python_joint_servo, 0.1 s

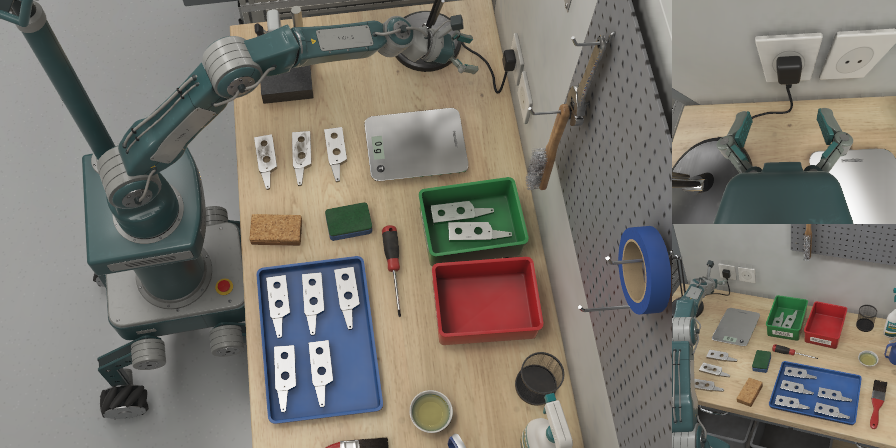R joints -14 44 69 -69 18 -104, 804 133 151, 88 -8 -46, -8 -100 2, 70. Base. Camera 402 -986 1814, 2 42 -91, 99 -16 -5
arm.servo_j([-0.239, 0.761, 1.198, -1.206, 0.311, -1.814])
arm.gripper.move(0.070)
base.move(0.000, 0.000, 0.000)

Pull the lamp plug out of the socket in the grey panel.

arm.servo_j([-0.237, 0.771, 1.189, -1.225, 0.294, -1.794])
